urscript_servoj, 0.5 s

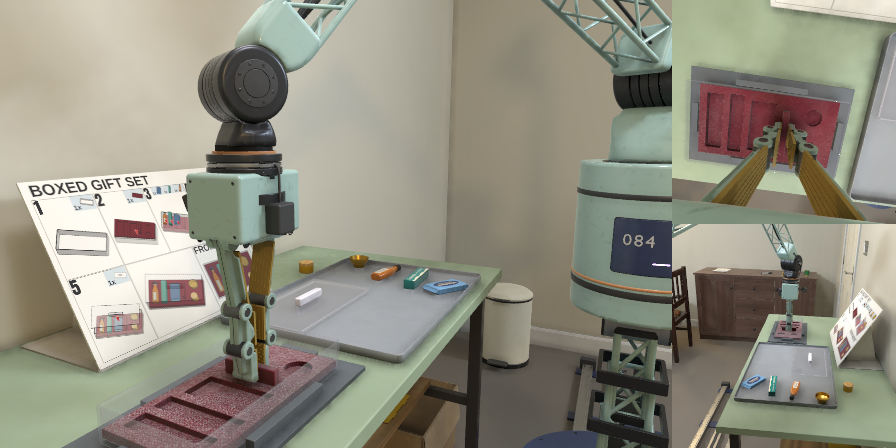R joints 28 62 77 0 41 61, 857 -448 49, 1 0 -100, -100 -2 0, 11. Torso joints 221. Base. Camera 1323 -53 328, -85 -49 -17, -50 87 -1
servoj([0.4973, 1.0860, 1.3390, 0.0008, 0.7113, 1.0561])
rq_move(240)
set_torso([0.221])
set_base([0.000, 0.000, 0.0000])

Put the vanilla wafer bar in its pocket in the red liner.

servoj([0.4956, 1.0872, 1.3353, -0.0043, 0.7161, 1.0616])
rq_move(218)
